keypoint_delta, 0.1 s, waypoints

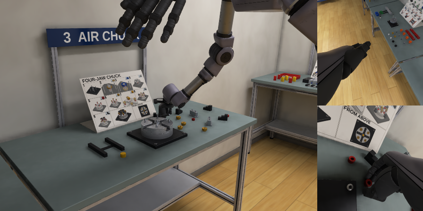R 28 545 1446, 0 100 0, -22 0 97, 21, tips 14 27 124, 22 63 125, 5 63 125, -11 40 66, -27 38 59. L 8 8 533, -6 87 50, 64 -35 69, 29, tips 55 -104 74, 30 -143 97, 5 -154 102, -20 -144 98, -44 -120 88. Base. Camera 1410, 0 30 95, 100 -1 0

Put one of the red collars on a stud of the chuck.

R501501502498500504501500490t501505500i500496500m500496500r500500500l500500500 L500501500497500497503498504t500500500i500500501m500500500r500500500l499498497 B500500500
